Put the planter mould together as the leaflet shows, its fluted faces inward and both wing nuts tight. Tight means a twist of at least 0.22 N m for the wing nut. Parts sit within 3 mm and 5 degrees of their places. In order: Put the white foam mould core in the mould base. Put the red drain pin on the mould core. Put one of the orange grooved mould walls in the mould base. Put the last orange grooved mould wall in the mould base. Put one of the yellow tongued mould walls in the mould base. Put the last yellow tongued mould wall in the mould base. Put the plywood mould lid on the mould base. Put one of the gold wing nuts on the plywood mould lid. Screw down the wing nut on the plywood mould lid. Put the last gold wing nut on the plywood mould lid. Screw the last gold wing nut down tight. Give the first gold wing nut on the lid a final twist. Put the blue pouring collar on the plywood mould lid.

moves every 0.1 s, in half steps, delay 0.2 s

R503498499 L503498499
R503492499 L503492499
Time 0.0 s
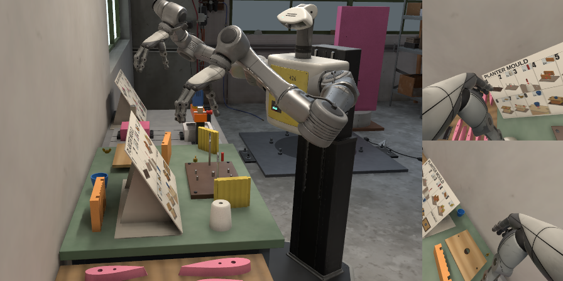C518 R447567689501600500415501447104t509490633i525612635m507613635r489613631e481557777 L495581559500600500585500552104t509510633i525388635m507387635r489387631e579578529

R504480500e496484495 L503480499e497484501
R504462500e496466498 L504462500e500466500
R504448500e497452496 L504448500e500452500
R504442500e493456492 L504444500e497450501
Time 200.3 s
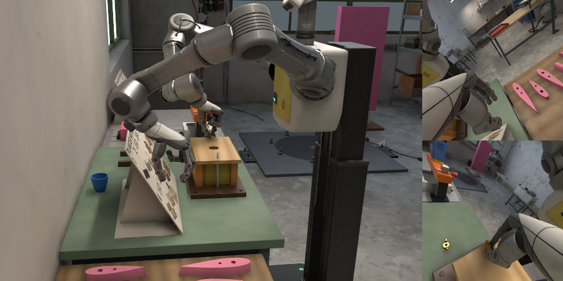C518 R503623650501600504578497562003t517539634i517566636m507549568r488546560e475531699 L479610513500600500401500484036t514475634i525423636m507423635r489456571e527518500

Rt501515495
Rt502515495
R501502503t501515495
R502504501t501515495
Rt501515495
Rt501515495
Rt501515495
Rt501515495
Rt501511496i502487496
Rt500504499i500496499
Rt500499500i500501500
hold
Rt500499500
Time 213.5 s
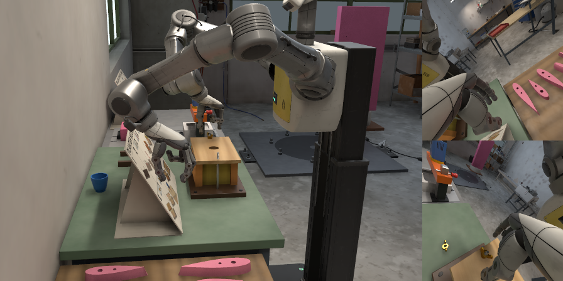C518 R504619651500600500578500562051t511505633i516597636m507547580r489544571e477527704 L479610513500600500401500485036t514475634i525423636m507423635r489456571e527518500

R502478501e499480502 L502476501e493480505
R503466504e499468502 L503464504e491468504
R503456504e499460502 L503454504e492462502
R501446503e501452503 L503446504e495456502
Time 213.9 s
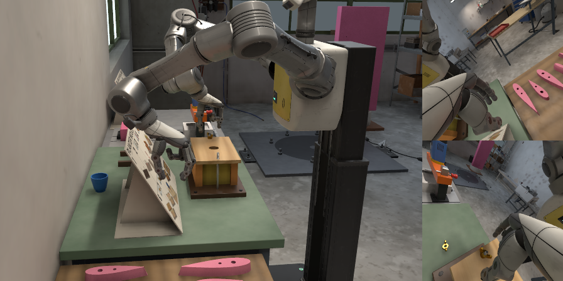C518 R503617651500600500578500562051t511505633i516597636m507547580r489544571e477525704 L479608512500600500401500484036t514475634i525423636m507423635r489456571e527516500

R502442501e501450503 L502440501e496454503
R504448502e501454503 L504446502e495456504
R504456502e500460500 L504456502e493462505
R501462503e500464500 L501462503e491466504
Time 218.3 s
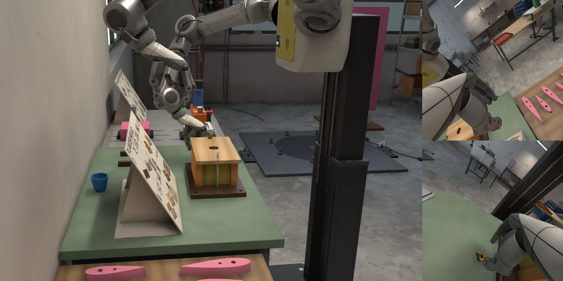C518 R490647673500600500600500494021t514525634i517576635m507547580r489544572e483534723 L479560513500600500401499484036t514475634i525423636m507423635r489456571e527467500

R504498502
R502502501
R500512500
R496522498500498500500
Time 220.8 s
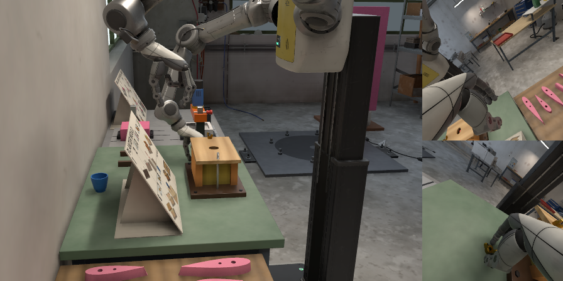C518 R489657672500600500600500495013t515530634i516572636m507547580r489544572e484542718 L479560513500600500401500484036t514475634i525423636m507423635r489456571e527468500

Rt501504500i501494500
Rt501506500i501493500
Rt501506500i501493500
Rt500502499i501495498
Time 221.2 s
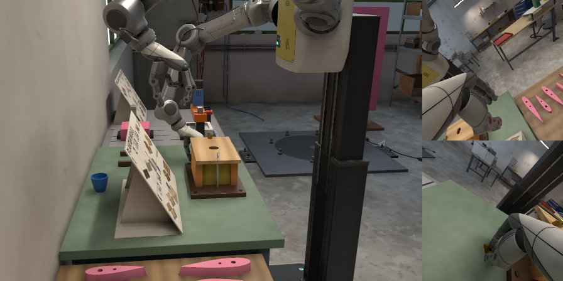C518 R489657672500600500600500495007t516534635i517566636m507547580r489544572e484542718 L479560513500600500401500484036t514475634i525423636m507423635r489456571e527468500

Rt501508497i502489496m500500498r500500498
Rt501514495i502485494m500500496r500500497
Rt501513496i501489496r500500497
R502488501t501514496i502487496m500500497r500500497
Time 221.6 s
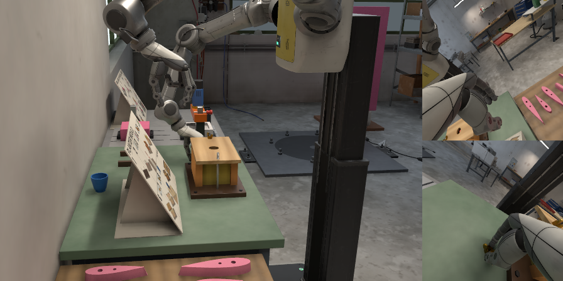C518 R489657672500600500600500495005t516534635i517564636m507547580r489544571e484542718 L479560513500600500401500484036t514475634i525423636m507423635r489456571e527468500

R501468503t501512496i502489496m500500497r500500497
R500440500t500507498i501494498m500500497r500500497
R503418499t500507498m500500497r500500497
R501400498t500508498i501492498m500500497r500501497
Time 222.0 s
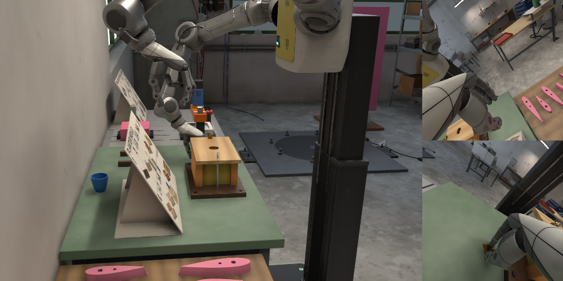C518 R488655672499600500600501495004t516536634i517563636m507547575r489544567e484539719 L479560513500600500401500484036t514475634i525423636m507423635r489456571e527468500

R504392497500502500500t501509497i502490497m500500497r500501497
R505392491500510500500t501511497i502489496m500500497r500501497
R507398479501520498500t501512496i502487495m500500497r500501498
R510412469501530498500t501514496i502486495m500501497
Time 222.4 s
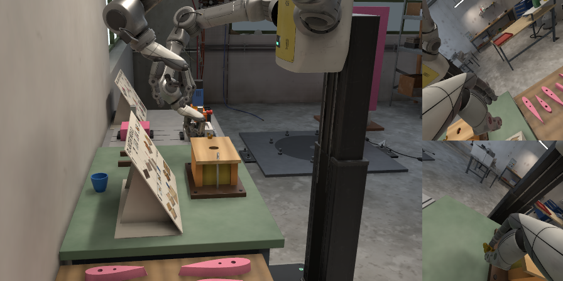C518 R489633672498600500600502494004t516536634i517564636m507548571r489545563e482525725 L479560513500600500401500484036t514475634i525423636m507423635r489456571e527468500

R512432461501536498500t501516495i502485495r500501499
R514450457499538497500t501516495e503476511
R515464456498540499500t501515495e502486505
R515474456498540499500t501515495e504492509
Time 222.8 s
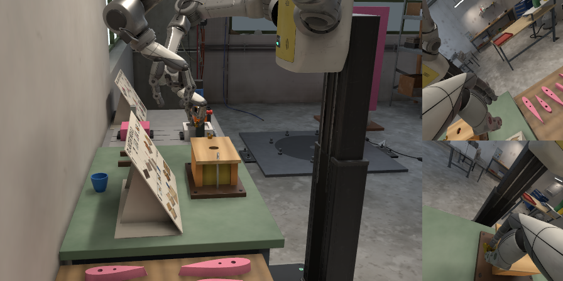C518 R490618666498600501597502476004t516536634i517563635m507549568r489546561e482513730 L479560513500600500401500484036t514475634i525423636m507423635r489456571e527468500

R516480457498540499500t501515495e503500506
R516486457498540499500t501515495e500500500
R515492456498540499500t501515495e500502500
R513494455497540501500t501515495
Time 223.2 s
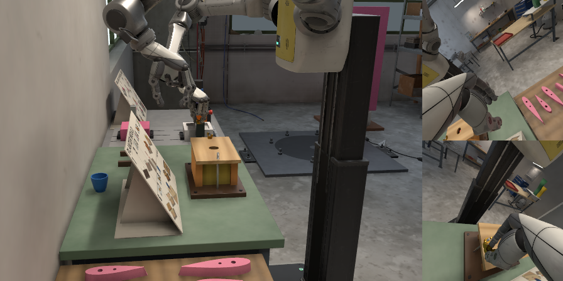C518 R493612656499600501585501447003t516537634i517563635m507549568r489546560e483510731 L479560513500600500401500484036t514475634i525423636m507423635r489456571e527468500

R514496453497540501500t501515495
R516500454499540502500t501515495
R516500457500540500500t501514495
R516498457498538499500t501514495
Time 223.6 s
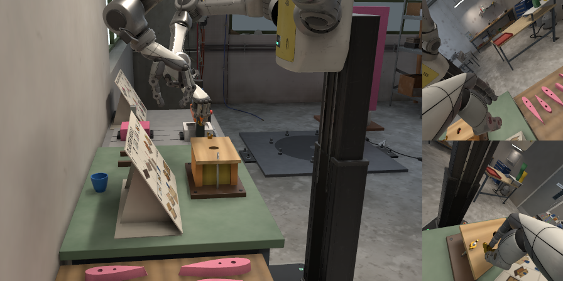C518 R495611648499600501570501428003t516537634i517563635m507549568r489546560e482509730 L479560513500600500401500484036t514475634i525423636m507423635r489456571e527468500

R516500457497538501500t501514495
R516500457499540502500t501514496
R516500457499540502500t501514496
R516496454499538502500t501514496
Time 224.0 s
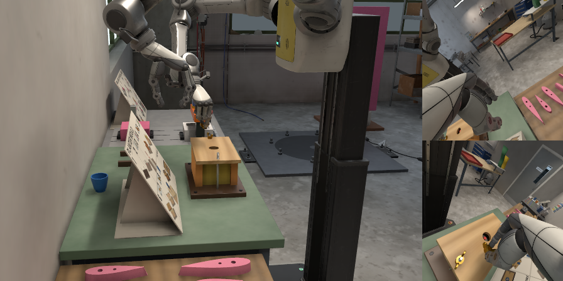C518 R498611638500600501544501410003t516537633i517563635m507549568r489546560e480507725 L479560513500600500401500484036t514475634i525423636m507423635r489456571e527468500

R516496454500538500500t501515495
R516498457500540500500t501515495
R518500458499540502500t501515495
R518500458499538502500t501515495
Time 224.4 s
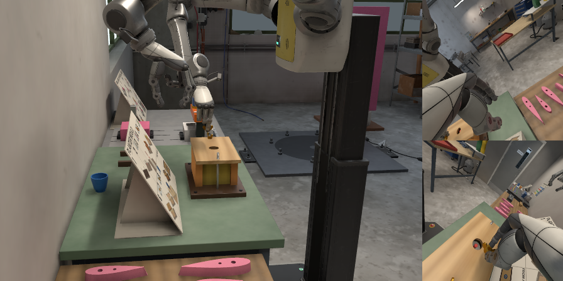C518 R501611628501600502518502402003t516536634i517563635m507549568r489546560e474498708 L479560512500600500401500484036t514475634i525423636m507423635r489456571e527468500

R516500457499538502500t501515495
R514500457499540502500t501515495
R514498457499540502500t501515495e498518449
R514498457499538502500t501514496e499532463
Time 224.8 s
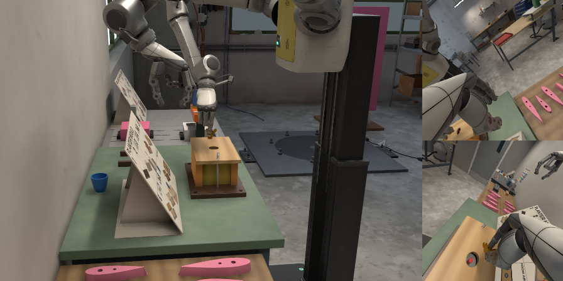C518 R504611619501600501490501401003t516537634i517563635m507549568r489546560e472494689 L479560512500600500401500484036t514475634i525423636m507423635r489456571e527467500

R515500458499538502500t501514496e498540470
R515502458499538502500t501514495e498550470
R516504457499540502500t501515495e501558473
R515504456499540502500t501515495e503564472
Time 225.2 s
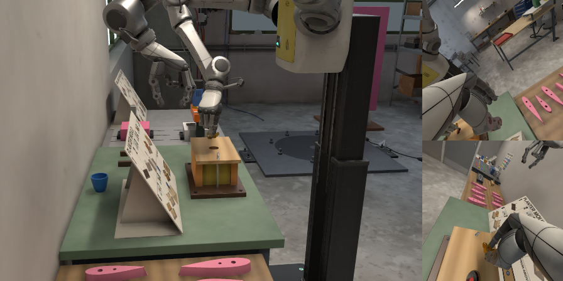C518 R506611611501600501466501406003t516537634i517563635m507549568r489546560e472499680 L479560512500600500401500484036t514475634i525423636m507423635r489456571e527468500

R516506457499540502500t501514496e506566467
R516508457501538503500t501514496
R515514456501538503500t501514495
R513522464499530502500t501514495
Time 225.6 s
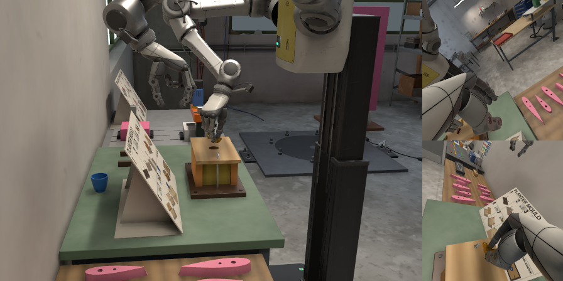C518 R509612601501600501439502421003t516537634i517563635m507549568r489546560e473511673 L479560512500600500401500484036t514475634i525423636m507423635r489456571e527468500

R509530480499518502500t501514495
R505528496t500512497i502487496e507544504
Rt500507498i501492497
Rt500505499i501494498
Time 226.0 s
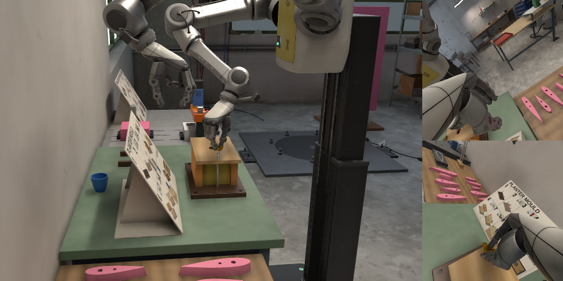C518 R510617595501600501426502433003t516537634i517563635m507549568r489546560e475521665 L479560512500600500401500484036t514475634i525423636m507423635r489456571e527468500

Rt500506498m500500501r500500501
Rt500507498
Rt500507498
hold
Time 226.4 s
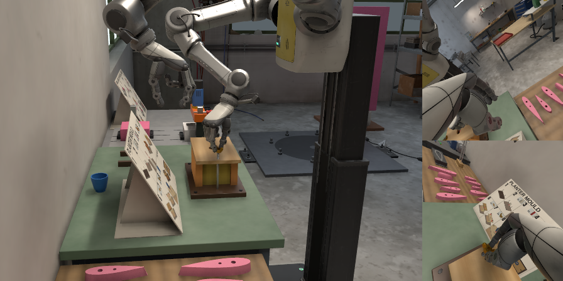C518 R510619595500600501426501433004t516536634i517563635m507549568r489546561e476524666 L479560513500600500401500485036t514475634i525423636m507423635r489456571e527468500

hold
hold
R501498507498500499500
R498498512496500498500
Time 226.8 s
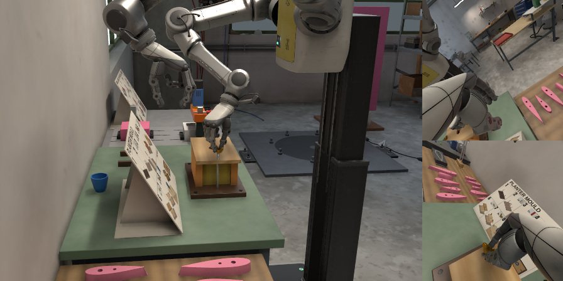C518 R510619595500600501426501433004t516536634i517563635m507549569r489546561e476524666 L479560512500600500401500484036t514475634i525423636m507423635r489456571e527468500

R498500512
R500502509
hold
hold
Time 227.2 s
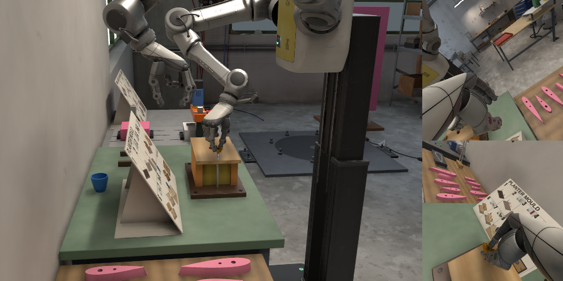C518 R510619596501600500426501433004t516536634i517563635m507549569r489546561e475525669 L479560512500600500401500484036t514475634i525423636m507423635r489456571e527468500

hold
R500500500499500502500
R498500499496500503500
R500500500
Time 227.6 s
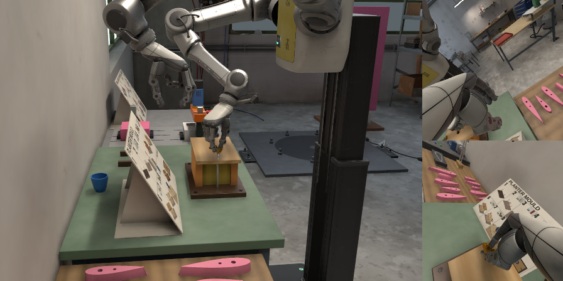C518 R510619597501600500426501433004t516536634i517563635m507549569r489546561e475525669 L479560512500600500401500484036t514475634i525423636m507423635r489456571e527468500

R502498501499500502500
hold
hold
R503500504497500501500
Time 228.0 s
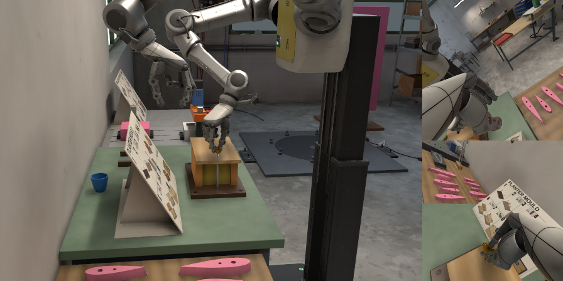C518 R510619596500600498426499433004t516536634i517563635m507549569r489546561e475526669 L479560512500600500401500484036t514475634i525423636m507423635r489456571e527468500

R504504505496500503500
R503508506
R503510504
hold
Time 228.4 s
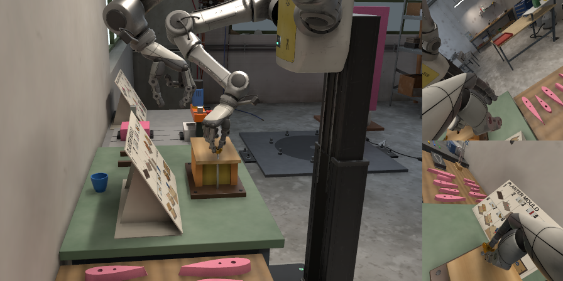C518 R510620596499600497426497433004t516536634i517563635m507549569r489546561e476527669 L479560512500600500401500484036t514475634i525423636m507423635r489456571e527468500

hold
hold
R502504501
R503510504e501504498
R503514504e502506496
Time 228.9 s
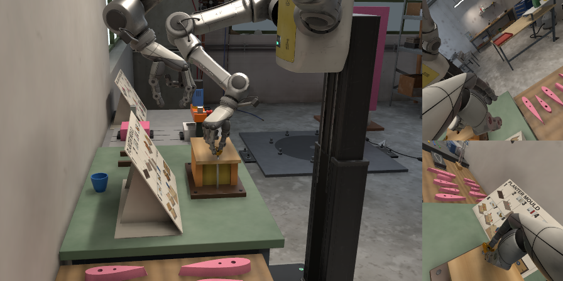C518 R510621596499600497426497433004t516536634i517563635m507549569r489546561e476528669 L479560512500600500401500484036t514475634i525423636m507423635r489456571e527468500

R502514501
hold
hold
Rt500509498i501493498
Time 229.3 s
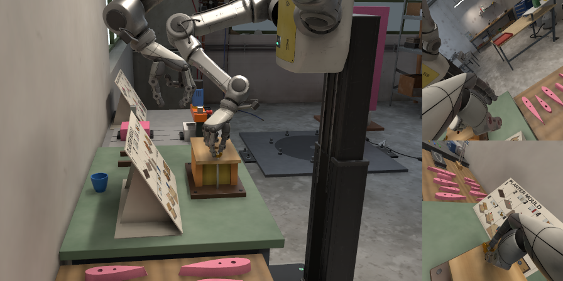C518 R510624596499600497426497433004t516536634i517563635m507549569r489546561e476530669 L479560512500600500401500484036t514475634i525423636m507423635r489456571e527468500

Rt501510497i502491497
Rt500508498i501493498
Rt500503499i500498499
Rt500499500i500501500
Ri500501500
Rt500499500i500501500
Rt500499500i500501500
Rt499497500i499503500
Rt499493500i499508500m500500502r500499503
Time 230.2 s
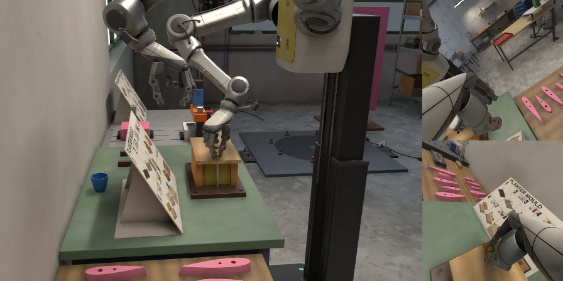C518 R510624596499600497426497433006t516534634i517564635m507549569r489546561e477530669 L479560512500600500401500484036t514475634i525423636m507423635r489456571e527468500

Rt498491500i499511500m500499507r500499505
Rt498490500i499512500m500500505r500498507
Rt498490500i500511500m499501504
Rt498489500i500511500m500498504r500499504
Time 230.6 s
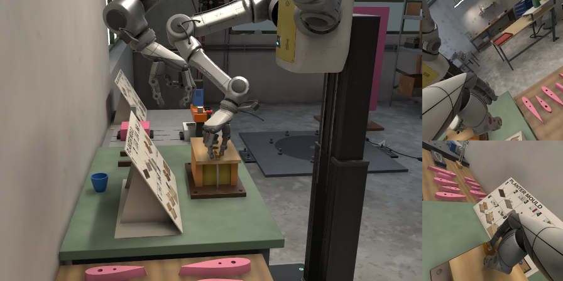C518 R510624596499600497426497433017t515527634i516572635m507548572r489545564e477530669 L479560512500600500401500484036t514475634i525423636m507423635r489456571e527468500

Rt498489500i500511500m500498505
Rt498489500i500511500m500499504r500500502
Rt498490500i500510500
Rt499494500
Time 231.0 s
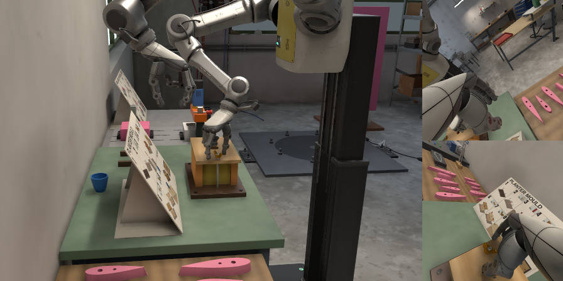C518 R510624596499600497426497433039t512512634i516588635m507546579r489544570e477530669 L479560512500600500401500484036t514475634i525423636m507423635r489456571e527468500

hold
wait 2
R500498500
R499496497
R498496495
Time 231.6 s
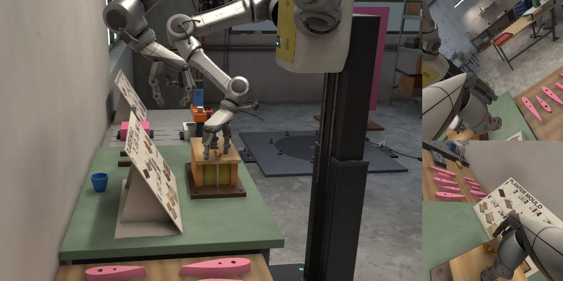C518 R510624596499600497426497433051t511505634i516596635m507547580r489544571e477530669 L479560512500600500401500484036t514475634i525423636m507423635r489456571e527468500

R498496492501500498500
R496494491
R496494491503500499500e500502504
R497494489e502512510
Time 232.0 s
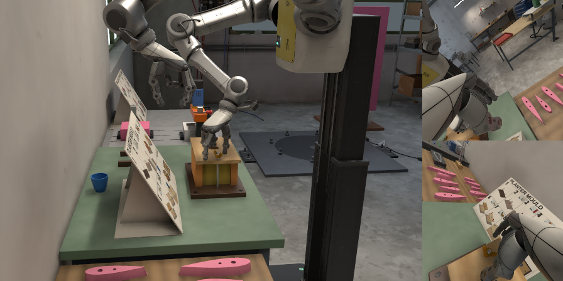C518 R509624594500600498426498433051t511505634i516596635m507547580r489544571e477530668 L479560512500600500401500484036t514475634i525423636m507423635r489456571e527468500

R496496491e502512510
R496494491501500498500e501504503
R495496493
R496494491
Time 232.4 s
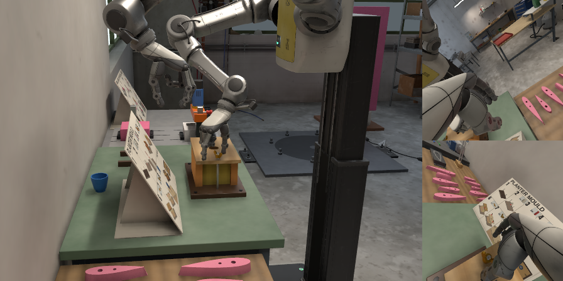C518 R508623592500600499426499433051t511505634i516596635m507547580r489544571e477531669 L479560512500600500401500484036t514475634i525423636m507423635r489456571e527468500

R497494489502500501500
R505496478502492501500e503504490
R511500463500486500500e506518492
R507500458498482499500e506512489
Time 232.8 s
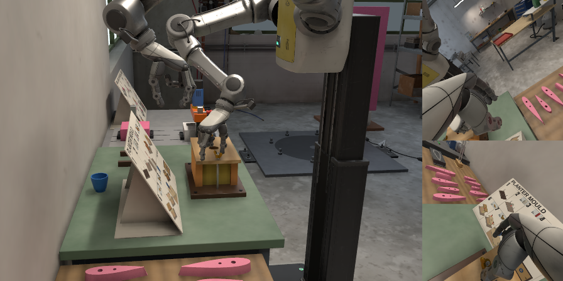C518 R507622590501600500426500433051t511505634i516596635m507547580r489544571e477530668 L479560512500600500401500484036t514475634i525423636m507423635r489456571e527468500

R497498462500480500500e502496488
R487496473500480500500t500503500e497484494
R481498485498482499500t501505500e494480503
R475498505497482501500t501506500e490480519
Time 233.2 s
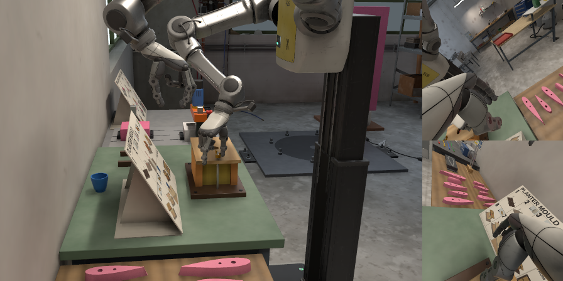C518 R507623582501600501434501425055t510501634i516596635m507547580r489544571e478532665 L479560512500600500401500484036t514475634i525423636m507423635r489456571e527468500

R476498519499482502500t501506500
R482498533500480500500t501505500
R493498542500480500500
R506498544498480499500t500499500
